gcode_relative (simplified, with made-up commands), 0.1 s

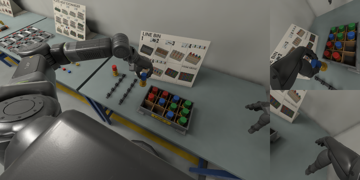R 425 -331 1025, 0 0 -100, 100 1 0, 96, tips 15 -12 123, 21 106 124, 4 106 125, -13 107 122, -28 104 102. L 423 175 1029, 0 0 -100, -71 70 0, 24, tips 14 -28 124, 24 -66 125, 5 -68 125, -10 -43 56, -22 -42 51. Base. Head 28 56. Camera 54 33 1475, 49 26 -83, 47 -88 0

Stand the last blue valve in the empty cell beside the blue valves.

T2 G91 G1 X-13.2 Y-19.4 Z3.4 A0.1 B-0.1 C-4.3 S8.3
